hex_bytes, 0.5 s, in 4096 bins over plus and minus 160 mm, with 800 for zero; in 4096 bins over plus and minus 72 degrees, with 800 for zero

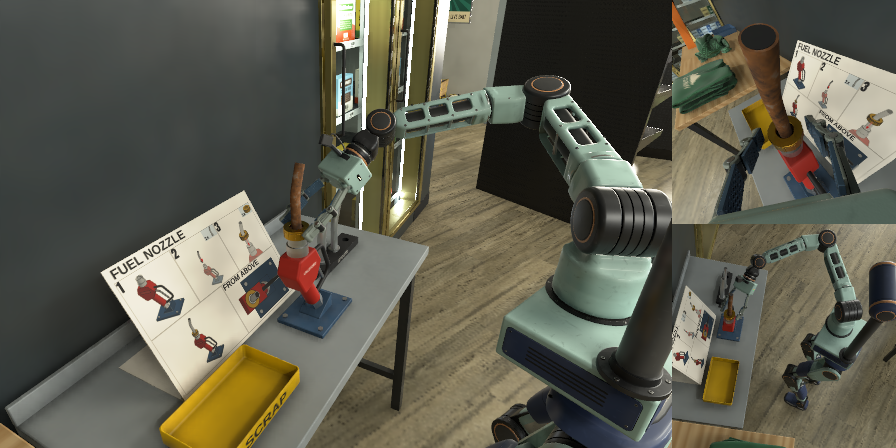R -77 435 811, -63 59 -50, -63 -1 78, 73. Camera 720, 0 47 88, 100 0 0

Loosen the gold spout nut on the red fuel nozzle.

8077A38224F1808A40793
